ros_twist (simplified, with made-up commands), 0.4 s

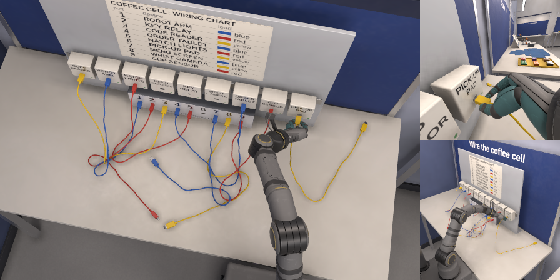R 636 51 187, 77 0 -64, 0 -100 -1, 5, tips 13 26 104, 13 50 105, 6 37 57. Base. Camera -86 193 1755, 36 7 -93, 20 -98 0

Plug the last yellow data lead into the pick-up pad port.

twist: {linear: {x: 0.000, y: 0.000, z: 0.000}, angular: {x: 0.00, y: 0.00, z: 0.00}}
gripper: {position: 0.000}
thumb: {thumb_x: 0.000, thumb_y: 0.000, thumb_z: 0.000}
index: {index_x: 0.000, index_y: 0.000, index_z: 0.000}
middle: {middle_x: 0.000, middle_y: 0.000, middle_z: -0.004}
cmd_vel: {linear: {x: 0.000, y: 0.000}, angular: {z: 0.000}}
